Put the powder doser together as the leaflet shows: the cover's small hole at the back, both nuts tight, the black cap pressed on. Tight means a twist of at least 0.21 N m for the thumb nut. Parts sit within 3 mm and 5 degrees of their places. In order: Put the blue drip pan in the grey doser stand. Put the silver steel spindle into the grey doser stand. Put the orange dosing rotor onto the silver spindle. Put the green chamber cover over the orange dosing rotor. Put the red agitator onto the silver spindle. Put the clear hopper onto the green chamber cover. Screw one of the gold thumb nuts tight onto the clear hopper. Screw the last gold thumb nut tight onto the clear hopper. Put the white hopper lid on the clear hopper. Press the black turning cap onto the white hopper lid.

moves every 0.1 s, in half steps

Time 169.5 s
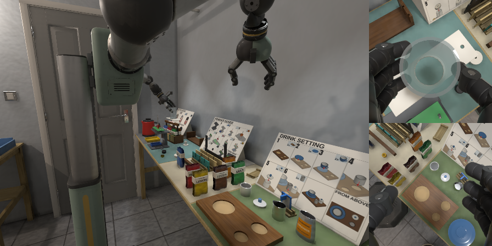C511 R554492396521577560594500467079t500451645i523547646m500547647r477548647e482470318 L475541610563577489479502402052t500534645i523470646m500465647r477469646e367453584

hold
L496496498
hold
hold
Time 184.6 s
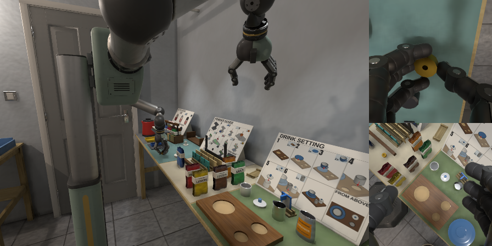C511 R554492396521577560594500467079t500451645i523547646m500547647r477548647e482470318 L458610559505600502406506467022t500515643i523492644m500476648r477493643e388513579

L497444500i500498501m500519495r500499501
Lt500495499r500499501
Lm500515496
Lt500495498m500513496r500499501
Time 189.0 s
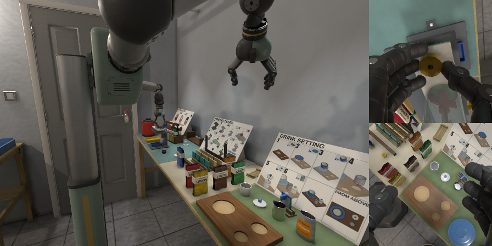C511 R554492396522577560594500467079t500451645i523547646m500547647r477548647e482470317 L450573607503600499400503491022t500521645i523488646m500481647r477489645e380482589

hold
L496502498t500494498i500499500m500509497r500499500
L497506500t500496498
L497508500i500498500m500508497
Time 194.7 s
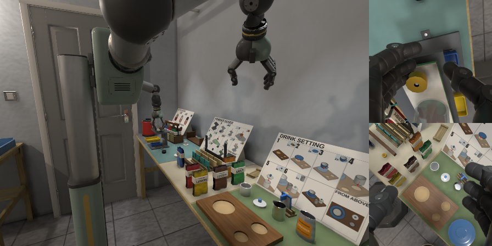C511 R554492397521577560594500467079t500451645i523547646m500547647r477548647e482470317 L447576599505600501401505491029t500524645i523481646m500478646r477467648e376475589

L532498499i500497501m500506499r500515497
L532498523m500498500r500513497
L525500534m500496501r500505499
L512500536i500499500m500496501r500499500
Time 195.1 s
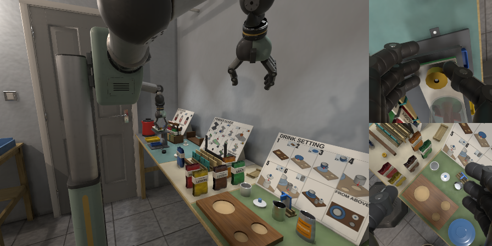C511 R554492396521577560594500467079t500451645i523547646m500547647r477548647e482470317 L453576604504600500400504491029t500525645i523478646m500479646r477481646e381484589

L499498536r500497501
L493498545t500497500
L489500543t500494499
L472500526t500493499
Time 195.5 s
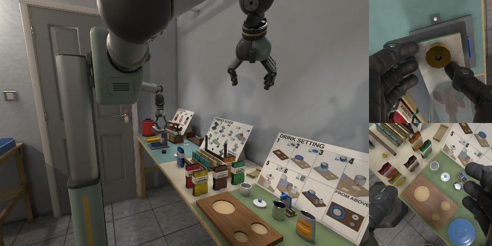C511 R554492396522577560594500467079t500451645i523547646m500547647r477548647e482470317 L451576612504600500400504491030t500525645i523477646m500478647r477478647e382485589

L455500506t500497499
L457500485t500499500
L465500466t500501500
L478502449i500511498
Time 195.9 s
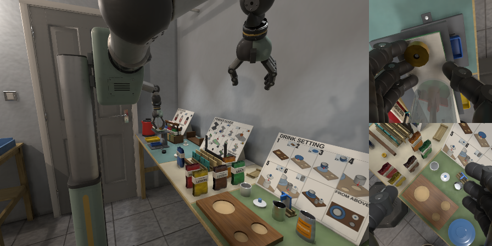C511 R554492396522577560594500467079t500451645i523547646m500547647r477548647e482470317 L445576610506600502401506491037t500523645i523466648m500469648r477478647e376476589

L488504440i500515498
L497502435i500514497m500515497
L506500444i500503500m500520497
L519500461i500498500m500519496r500509498
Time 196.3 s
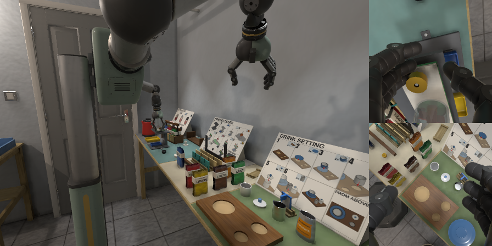C511 R554492397521577560594500467079t500451645i523547646m500547647r477548647e482470317 L446576600505600501401505491031t500524645i523481646m500476647r477465649e376476589

L530498500m500505499r500515497
L534498522m500498500r500513497
L527500533m500495501r500506498
L512500536r500500501
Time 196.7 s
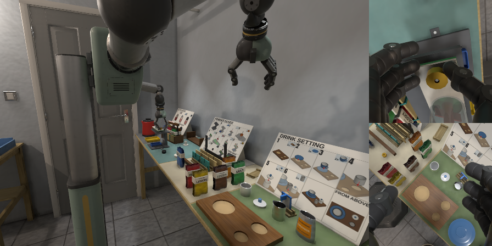C511 R554492396521577560594500467079t500451645i523547646m500547647r477548647e482470317 L453576604504600500400504491029t500525645i523478646m500479646r477481645e381484589

L497500537r500497501
L493498545
L489500543t500494499
L472500526t500493499
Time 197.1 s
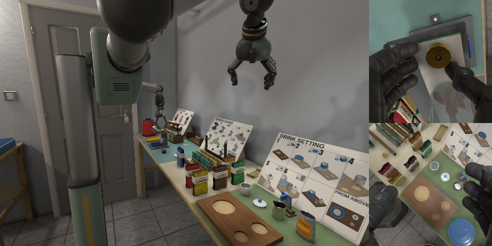C511 R554492396522577560594500467079t500451645i523547646m500547647r477548647e482470317 L451576612504600500400504491030t500525645i523478646m500478646r477478646e382485589

L454500509t500497499
L457500485t500499500
L465500466i500504500
L479502451t500501500i500511499
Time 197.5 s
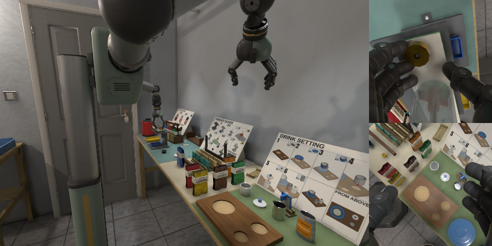C511 R554492396522577560594500467079t500451645i523547646m500547647r477548647e482470317 L445576610505600502401506491032t500523645i523466648m500473647r477478646e376476589

L488504440i500515498
L494502435i500513497m500514498
L504500442i500503499m500519497
L520502460i500498500m500519496r500510498
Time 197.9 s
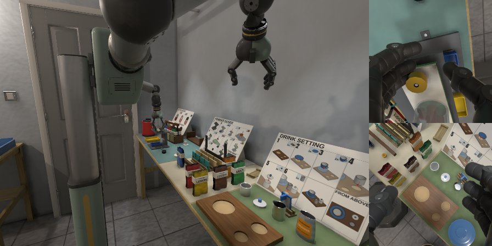C511 R554492397521577560594500467079t500451645i523547646m500547647r477548647e482470317 L447576599505600501401505491028t500524645i523481646m500478646r477467648e376476589

L530498497m500505499r500516497
L524498509m500498501r500513498
Lr500506499
Lm500497501r500499501
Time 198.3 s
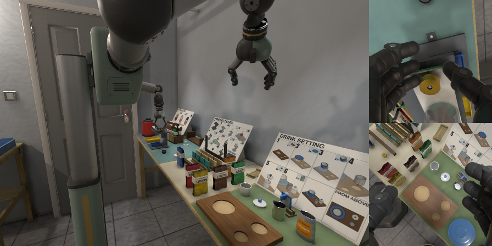C511 R554492396521577560594500467079t500451645i523547646m500547647r477548647e482470317 L451576600504600500400504491027t500524645i523478646m500479646r477481646e379482589

hold
L498498501r500497500
L505498514r500498500
L513498525
